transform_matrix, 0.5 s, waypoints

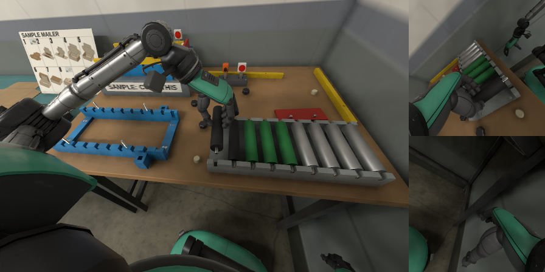R 225 -289 603, 0 0 -100, 100 0 0, 96, tips 15 -12 123, 21 106 124, 4 106 125, -13 107 122, -28 104 102. L 407 132 963, 0 0 -100, -28 96 0, 21, tips 16 -31 124, 21 -68 125, 3 -67 125, -12 -64 121, -27 -63 109. Base. Head 24 42. Camera 150 34 1246, 55 30 -78, 40 -91 -7
right matrix: 0.000 1.000 -0.001 0.225 1.000 0.000 0.000 -0.289 0.000 -0.001 -1.000 0.603; gripper: 0.096; thumb: 0.015 -0.012 0.123; index: 0.021 0.106 0.124; middle: 0.004 0.106 0.125; ring: -0.013 0.107 0.122; little: -0.028 0.104 0.102
left matrix: -0.960 -0.280 0.000 0.407 -0.280 0.960 0.001 0.132 0.000 0.001 -1.000 0.963; gripper: 0.021; thumb: 0.016 -0.031 0.124; index: 0.021 -0.068 0.125; middle: 0.003 -0.067 0.125; ring: -0.012 -0.064 0.121; little: -0.027 -0.063 0.109
base: 0.000 0.000 0.000
head: 0.419 0.732

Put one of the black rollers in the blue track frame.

right matrix: 0.000 1.000 0.000 0.225 1.000 0.000 0.000 -0.289 0.000 0.000 -1.000 0.603
left matrix: -0.960 -0.280 -0.010 0.393 -0.280 0.959 0.047 0.191 -0.003 0.048 -0.999 0.986; gripper: 0.006; thumb: 0.017 -0.060 0.112; index: 0.021 -0.051 0.120; middle: 0.004 -0.056 0.121; ring: -0.012 -0.063 0.121
head: 0.417 0.731
